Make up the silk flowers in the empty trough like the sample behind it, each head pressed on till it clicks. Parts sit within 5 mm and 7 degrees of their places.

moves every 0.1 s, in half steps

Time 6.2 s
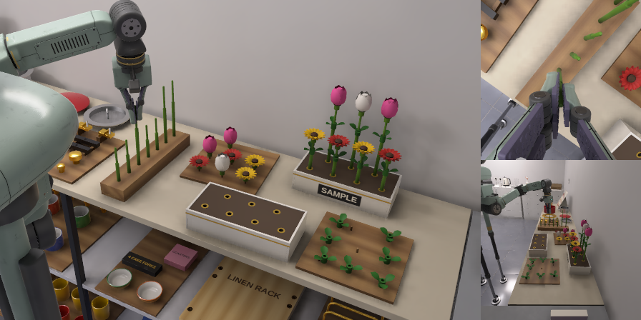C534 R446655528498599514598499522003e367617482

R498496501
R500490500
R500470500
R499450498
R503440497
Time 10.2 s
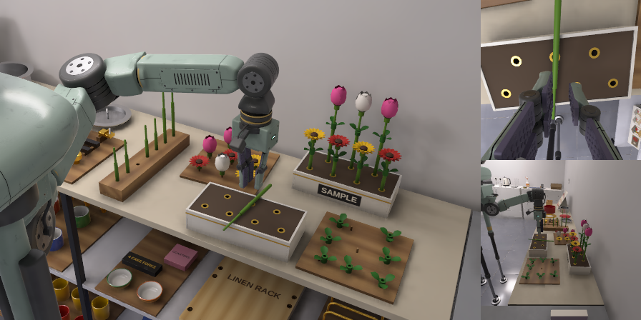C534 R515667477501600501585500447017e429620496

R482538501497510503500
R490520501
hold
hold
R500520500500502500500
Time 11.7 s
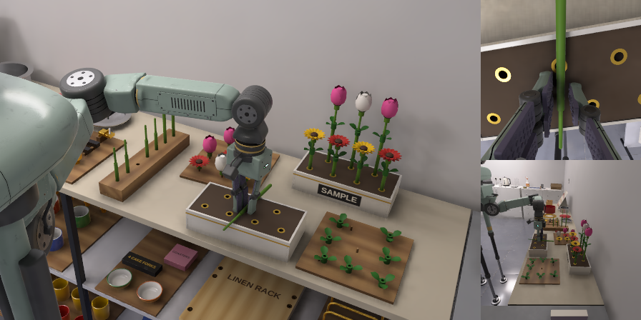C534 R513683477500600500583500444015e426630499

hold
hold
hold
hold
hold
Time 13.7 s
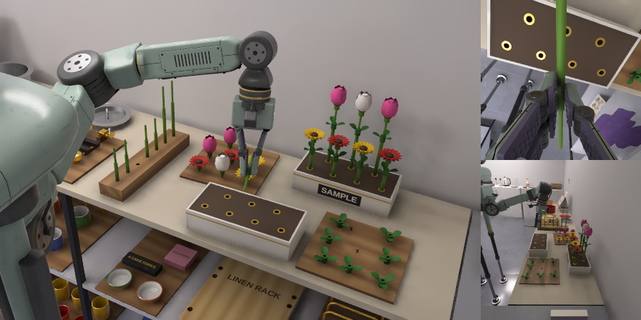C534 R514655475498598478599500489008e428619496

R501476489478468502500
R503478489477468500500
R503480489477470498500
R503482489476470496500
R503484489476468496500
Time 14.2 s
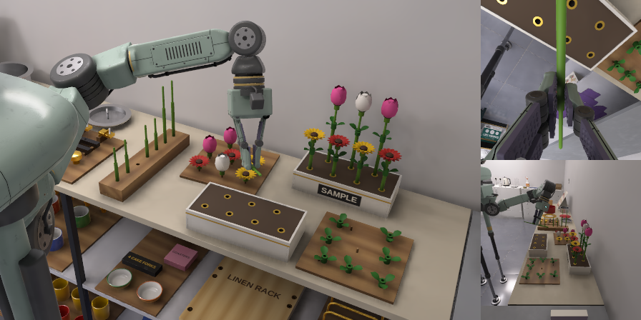C534 R515650472508590458598500519008e424621497

R505488488476468494500
R506492490477468492500
R506494492479468491500
R506496490479470491500
R506498492478468490500e452524505
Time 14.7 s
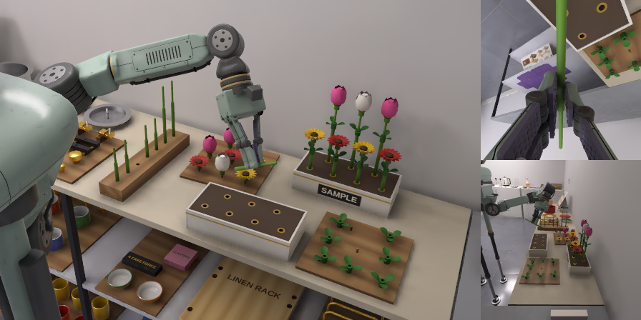C534 R516648469529579446588500547008e414627499

R507500494480468487500e447522503
R507498494482470486500e449528502
R509498495482470486500e452532501
R510498497481468485500
R510500499483468484500
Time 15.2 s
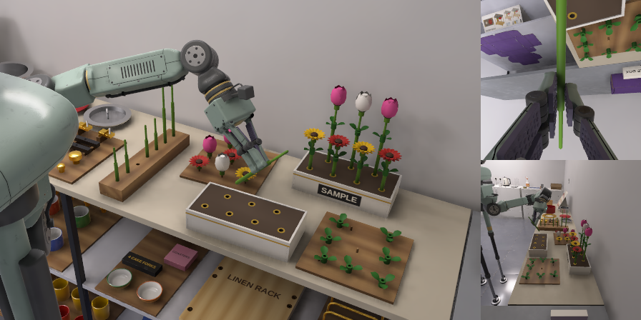C534 R519648468555564446570500571008e400635499

R509498502484468482500
R509498502486468481500
R509498504486468481500
R512498505488470480500
R512500505488470480500
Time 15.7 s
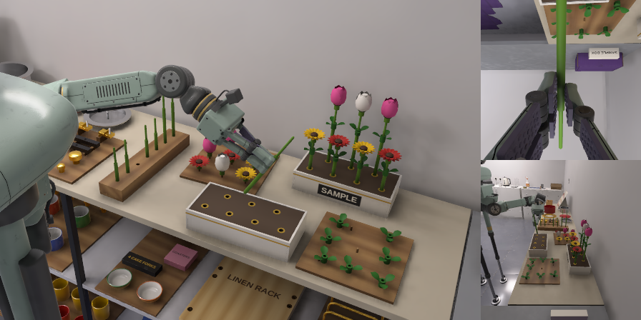C534 R522647469579546459546500589008e386641497

R510500507490468478500
R511498509492468477500
R510496507494470479500
R508498506496478485500
R504500505497486490500
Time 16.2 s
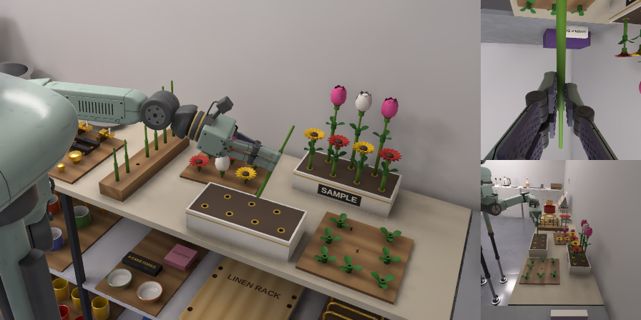C534 R524647471593528479522500598008e377632492

R504500505498488492500
R503500503498490492500
R505502496498492492500
R504502501500490492500
R504500507501486489500e537392456
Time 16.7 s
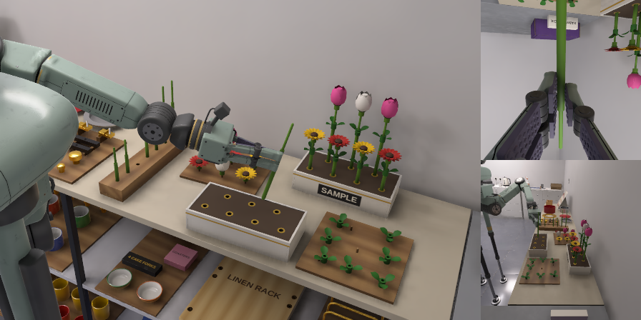C534 R525647471597521488513500599008e381602483

R505500509501482487500e520470488
R505504511498480486500e518496503
R507508509499478484500e526500511
R507510509501474481500e535512521
R508520512501474481500e535536536
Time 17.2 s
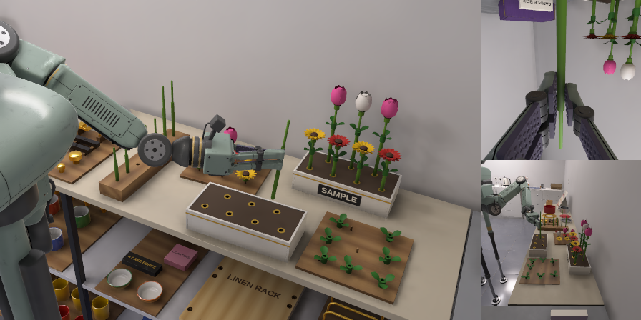C534 R527649474599506508492499600008e388600484

R508528514501480487500e526556540
R507536510500490494500e513568538
R504542505e501574533
R501534504e496558522
R501516502500500500500
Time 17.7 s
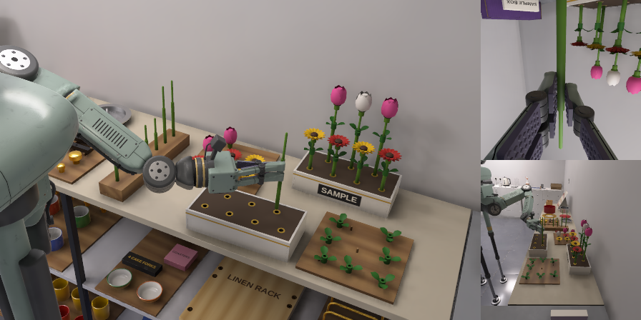C534 R528658476599501515485500599008e391616493

hold
hold
R500500500
hold
hold
R500502500499500498500
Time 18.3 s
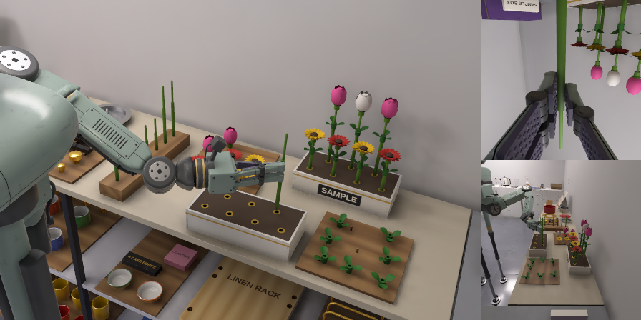C534 R528658476599501515485500599008e391617493

R500506500
R500508500499500498500
R500508500
R500510500
R500512500
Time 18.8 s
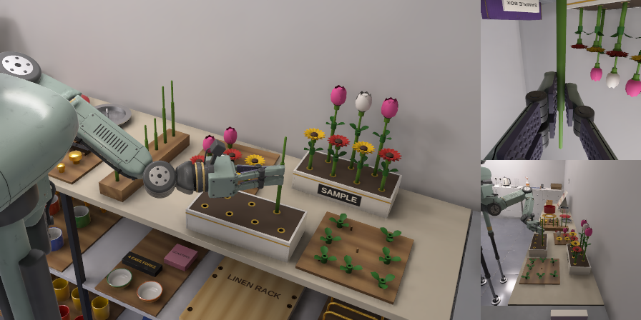C534 R528661476599500515485500599008e391620494

R500510500
R500506500
hold
hold
R500502500
R499516498
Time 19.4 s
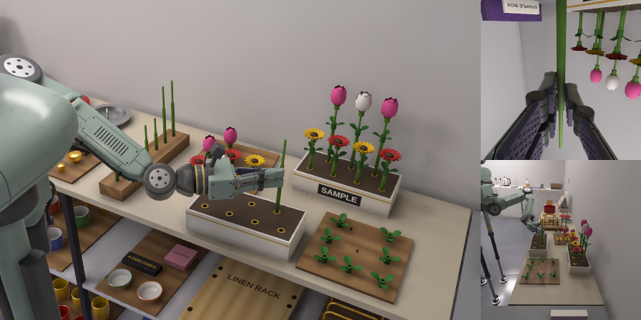C534 R528663476599500515485500599008e391622495

R499532498
R500532500
R500522500
R500512500
R500506500500500500516
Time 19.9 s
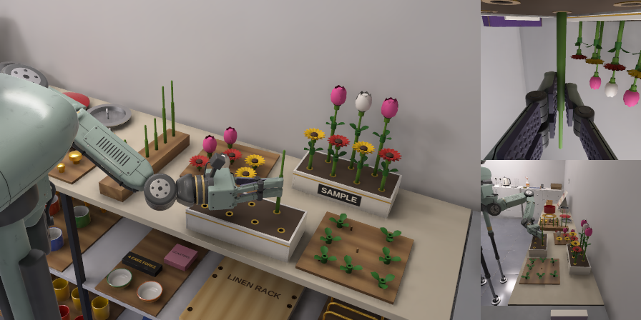C534 R528669476599500515485500599008e392628497

hold
hold
hold
hold
hold
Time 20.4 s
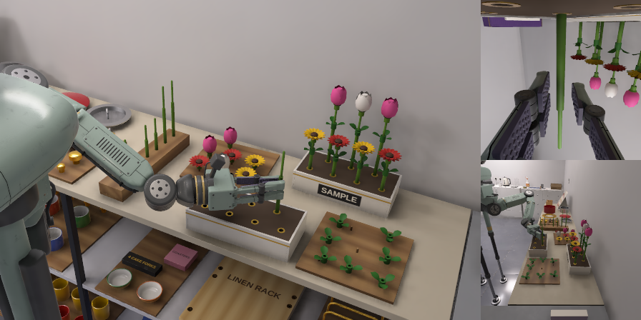C534 R528669476599500515485500599024e392628497

hold
R496500499
R489500499
R474500497
R461498494
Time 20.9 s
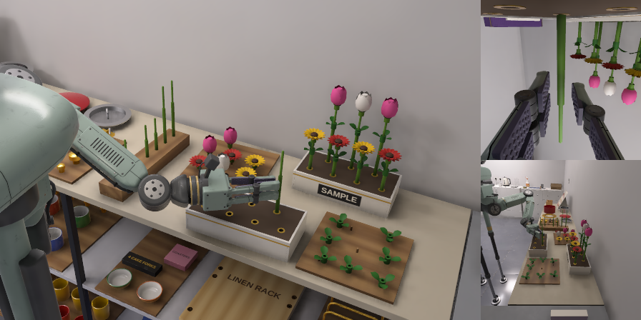C534 R524669475599500515485500599024e389628496

R467482495
R480464495501504502500
R493450498500514508500
R499448498498522515500e455448467
R499450498500526521500e454472469
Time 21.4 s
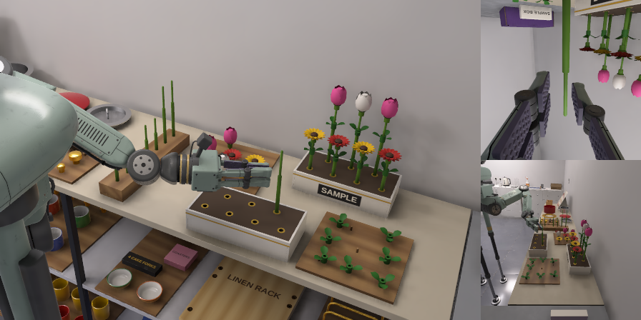C534 R520658474600508504496500600024e379618489

R499454498501528525500
R499456498501530525500
R499460496503530524500
R496462501505528524500
R495466504507528523500
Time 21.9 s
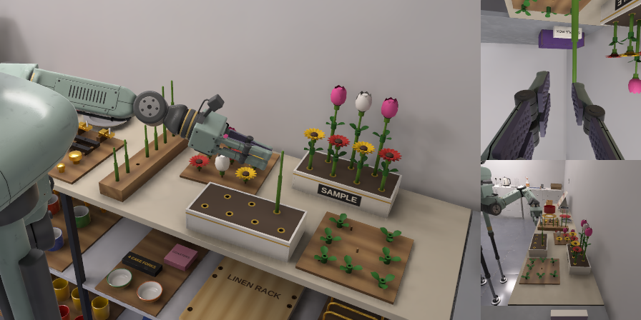C534 R520646474593531478523499597024e372619486

R491468507507528523500
R487470514507528525500
R483472521509530524500
R479476527510530522500
R474480532512530521500
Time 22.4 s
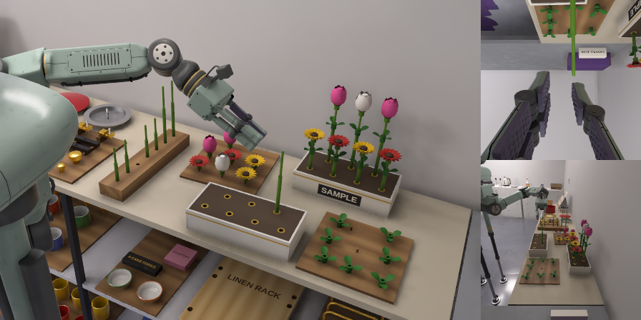C534 R515638480575552459548500588024e380621490

R471480537513528523500
R468484540515528523500
R465488545516528520500
R462492550516528520500
R461496555518528520500
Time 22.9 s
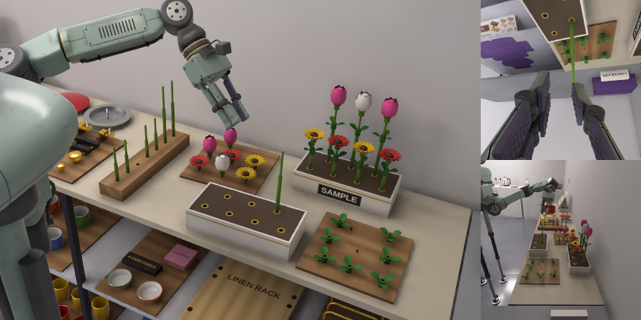C534 R505634492551571451570500572024e391616493

R460500557519530517500
R457502560519530517500
R455504563521528517500
R455506563523528514497
R453504567525528514500
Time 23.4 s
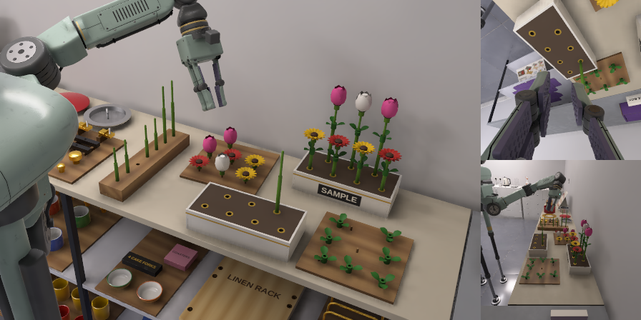C534 R493634509527585455586499550021e402612493

R451504570525526514500
R446504580530518517500e518472489
R440506590534510517500e506470486
R436504591535504515500e497474488
R435508595536500517500e490478486
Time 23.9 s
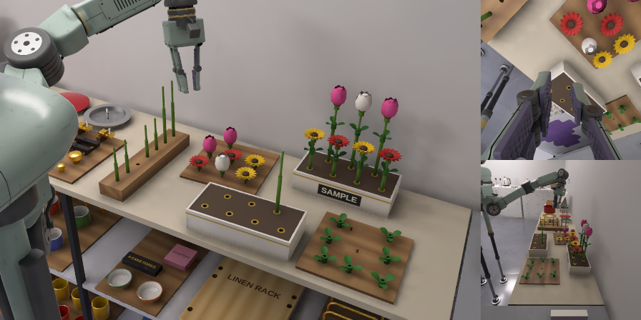C534 R477635531510597477592500540021e405606491

R440516590538498516500
R444522582538500516500
R448528575538500516500
R456528566535500515500
R467524551526500511500
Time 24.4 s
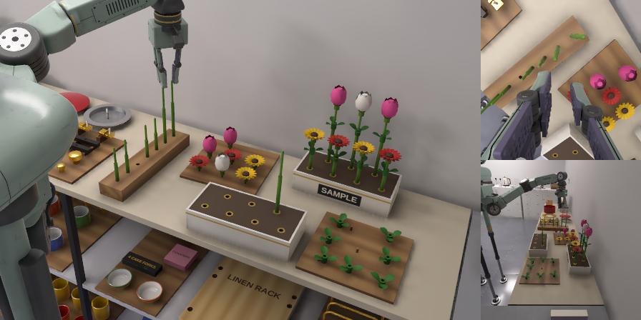C534 R463641551496600508592500540021e400603489

R475520538514500506500
R486514523507500502500e491512505
hold
hold
hold
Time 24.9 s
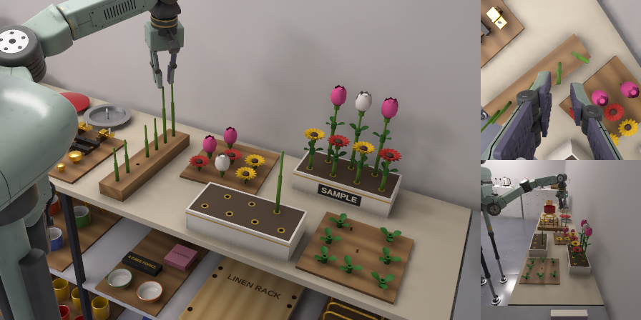C534 R461643555494599513592500540021e398605489

R498500499500508500500
R496500499500514500500
hold
hold
hold
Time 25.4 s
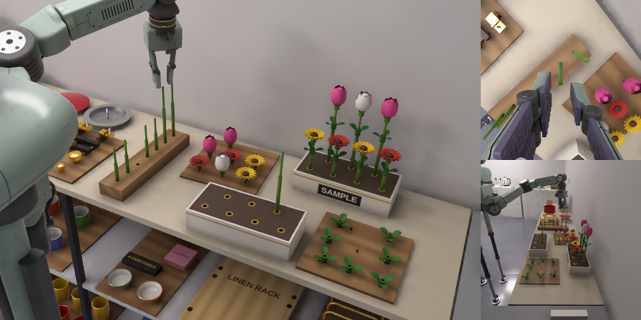C534 R460643555495599513594500535021e397605489

R500522500
R500542500
R500548500
R500542500
R500532500
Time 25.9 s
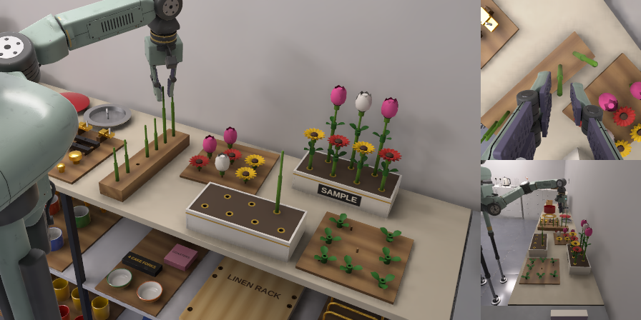C534 R460653554495599513594500535021e394608490

R498518501
R500508500
R500504500
hold
R500502500500500500479
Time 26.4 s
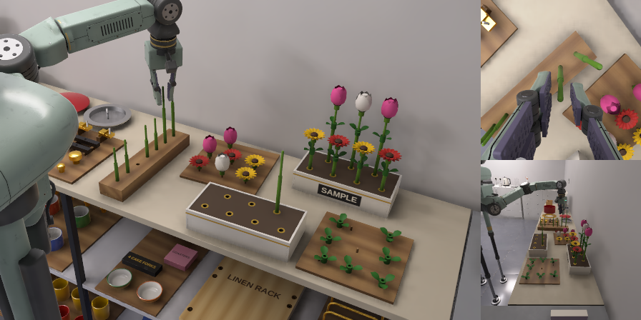C534 R460655555495599513594500535021e393610491

hold
hold
hold
hold
hold
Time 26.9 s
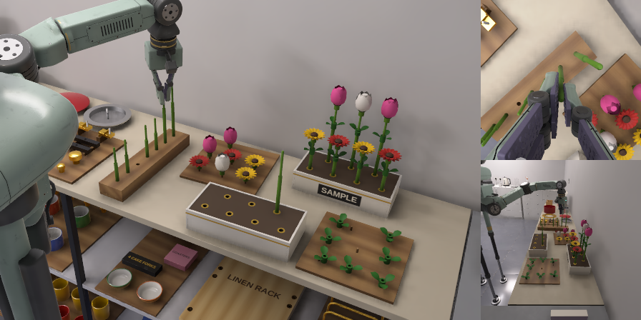C534 R460655555495599513594500535005e393610491

hold
hold
R500498500
R500496500
R500490500
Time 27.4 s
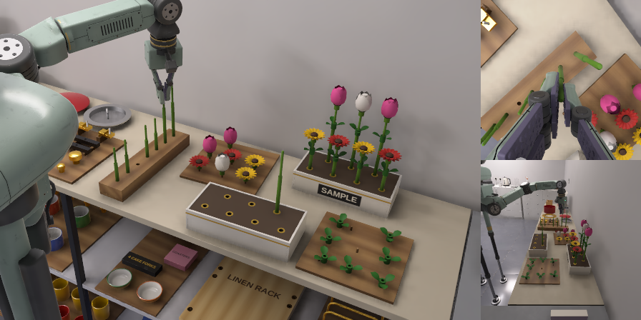C534 R460655555495599513594500535004e393610491

R500474500
R502456499
R503434495500502500500
R507422490
R524432468500506500500
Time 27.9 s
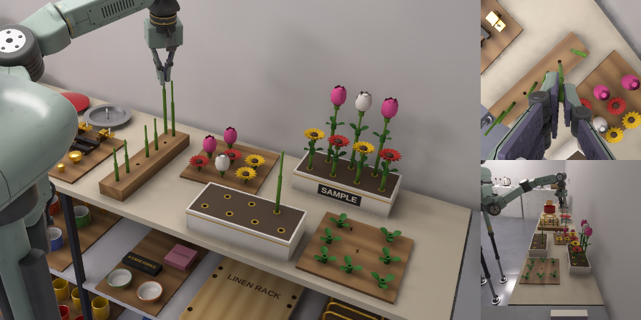C534 R461639553496599513594499533004e397604489

R542454444500512500500
R555474428501516502500e508498500
R562490418498518501500e510508506
R565500415498518501500e513502503
R565504415498518501500
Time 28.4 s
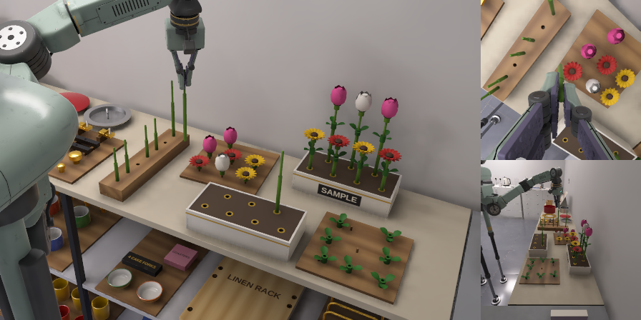C534 R477634532497599514598500518004e400602488

R567504413500520500500
R563504416499518498500
R565504415498518499500
R566506417498518501500e544508508
R566504417500520500500e550520515
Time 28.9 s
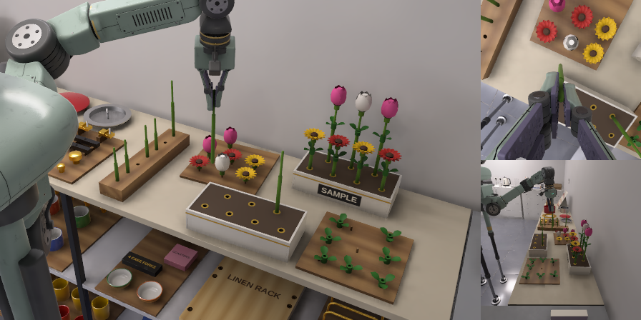C534 R496636509500599515600500500004e409601489

R564504417500520500500
R563504416498518499500
R565508415498518499500
R563512420500514500500
R556516426500512500500
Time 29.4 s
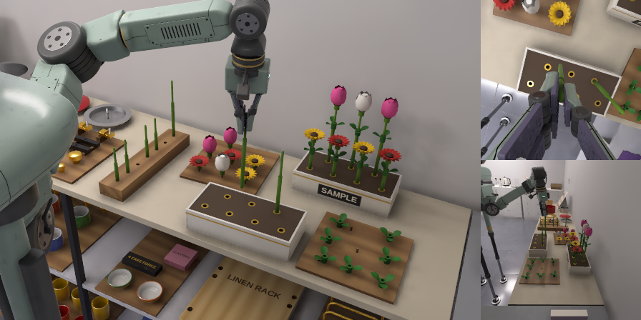C534 R513638487502599514599501485004e424602489

R538520450
R518524476
R506518492
hold
hold
hold
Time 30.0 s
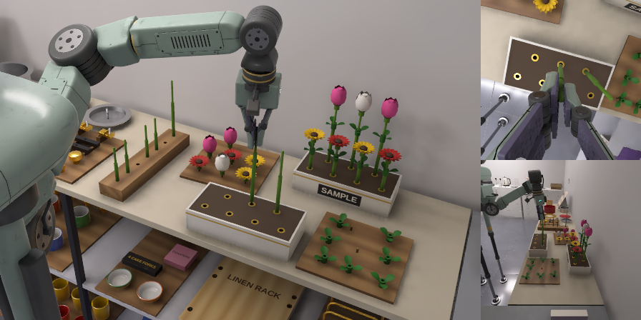C534 R517642481502599514599500483004e429603489

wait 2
R500502500
R500506500
R500510500
R500510500
R500510500
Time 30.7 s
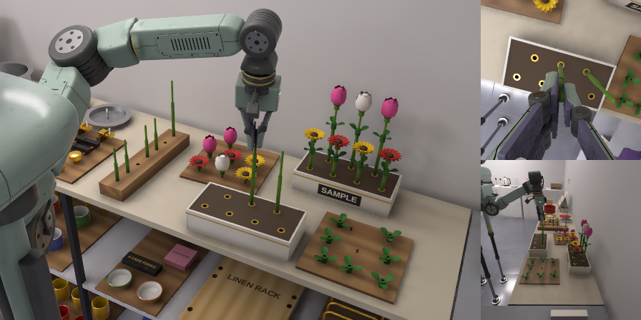C534 R517643481502599514599500483004e429603489

R500510500
R501508502
hold
R500500500
hold
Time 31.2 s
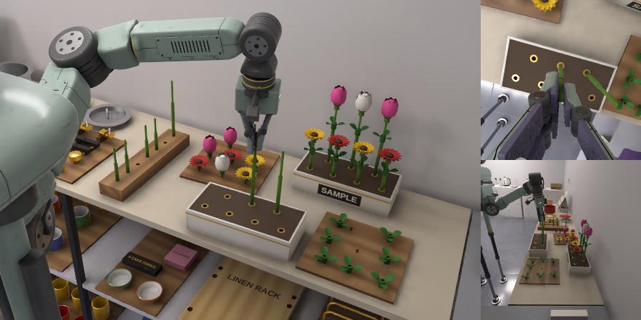C534 R517645482503599514599500483004e428604489

hold
R500516500
R500532500
R500532500
R500522500499500498500
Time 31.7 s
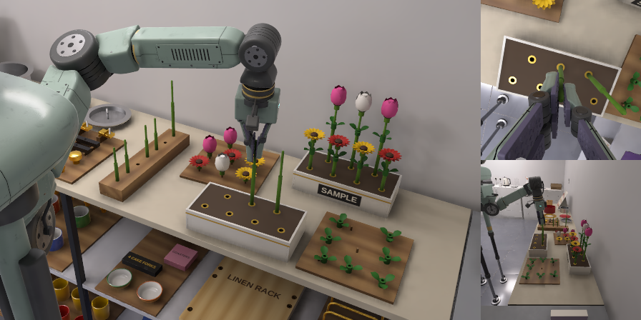C534 R517650482503599514599500483004e428606491

R500512500
R500506500500500500514
R500504500
hold
hold
